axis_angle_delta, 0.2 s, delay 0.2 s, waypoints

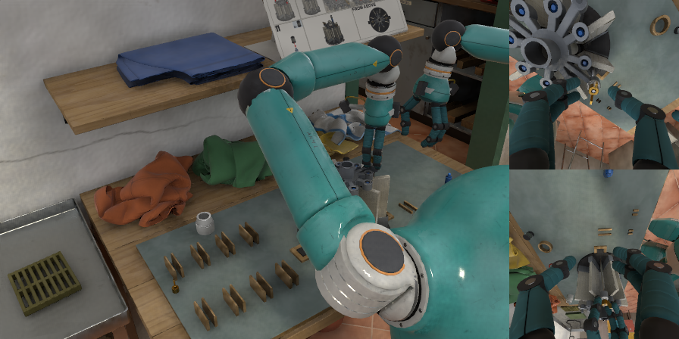R 428 -252 192, 0 26 -97, -100 0 0, 53, tips 0 -36 145, 12 35 146, -12 35 146. L 408 -98 199, 0 0 -100, 60 -80 0, 40, tips 0 29 146, 12 -28 147, -12 -28 146. Base. Camera -257 574 753, 74 -41 -53, -51 -86 -6

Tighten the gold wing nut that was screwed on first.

right position: 0.0 0.1 0.0; rotation: 0.08 0.22 -0.97 0.3; gripper: 5.4; thumb: 0.0 0.0 0.0; index: 0.0 0.1 0.0; middle: 0.0 0.1 0.0
left position: 0.0 0.0 0.0; rotation: 0.00 -0.01 1.00 50.1; gripper: 4.1; thumb: 0.0 0.0 0.0; index: 0.0 0.0 0.0; middle: 0.0 0.0 0.0
base: 0.0 0.0 0.0
